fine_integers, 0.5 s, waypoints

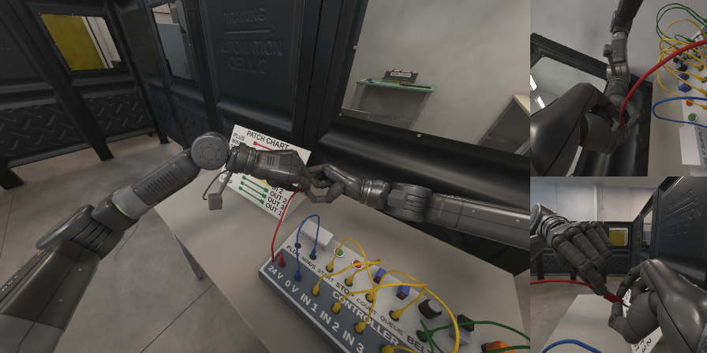R 453 -100 1077, 6 83 -56, 75 33 57, 1, tips 18 34 107, 19 55 108, 7 45 63, -10 43 56, -22 42 51. L 429 -86 1104, 32 -56 -77, 38 82 -43, 0, tips 16 -37 123, 16 -58 123, 7 -43 72, -10 -40 64, -21 -39 58. Base. Head 0 34. Camera 105 -2 1388, 80 0 -61, 0 -100 0
45303,-10010,107730,-10781,-22694,-12457,58,1757,3437,10675,1895,5524,10786,655,4466,6319,-1019,4256,5601,-2216,4173,5086,42919,-8637,110361,3942,25816,-7393,0,1593,-3676,12259,1630,-5806,12325,665,-4342,7166,-998,-3999,6371,-2133,-3906,5790,0,0,0,-13,6014

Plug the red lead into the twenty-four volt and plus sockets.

45322,-10004,107718,-10784,-22693,-12453,0,1748,4832,10074,2258,3870,9402,651,4466,6378,-1030,4268,5642,-2186,4171,5077,42842,-8858,110551,3227,25819,-6586,30,1516,-3668,12427,1559,-5907,12527,663,-4349,7351,-1034,-4006,6644,-2140,-3908,5958,-3,16,3,-28,6013
